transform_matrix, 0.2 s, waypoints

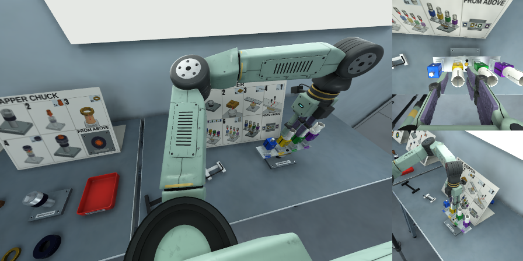R 472 -422 188, 0 0 -100, 1 -100 0, 40. Base. Head -12 48. Camera 233 -17 542, 65 -14 -74, -21 -98 0
matrix: 1.000 0.013 -0.002 0.472 0.013 -1.000 -0.002 -0.422 -0.002 0.002 -1.000 0.188; gripper: 0.040
base: 0.000 0.000 0.000
head: -0.211 0.837

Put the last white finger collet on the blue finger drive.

matrix: 1.000 0.012 -0.001 0.471 0.012 -1.000 -0.003 -0.422 -0.001 0.003 -1.000 0.189
head: -0.212 0.836
